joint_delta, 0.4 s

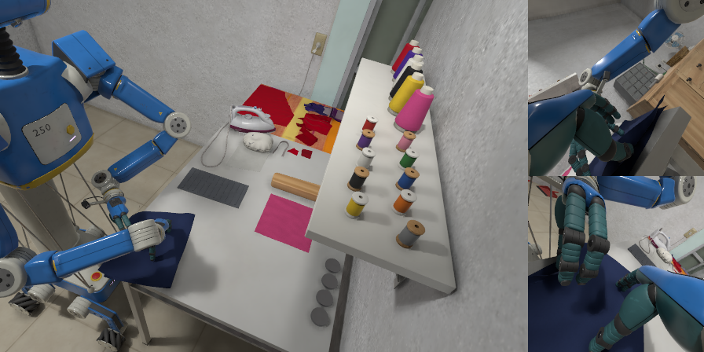R joints 27 25 -29 96 68 -86 -58, 474 -52 15, 0 0 -100, -16 99 0, 96, tips 15 -11 123, 21 104 125, 4 105 125. L joints 59 26 -116 119 -44 -87 113, 380 -87 40, 58 -40 -71, -58 40 -71, 50, tips 15 -15 124, 21 -79 125, 4 -80 125. Torso joints 621. Base. Camera 843 -543 917, -10 73 -68, 94 29 16

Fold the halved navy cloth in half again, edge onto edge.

R501500498498498499501500t500499500i500500500m501500501 L494498497490494503504501t500501501i500500500m500499500 B500500500
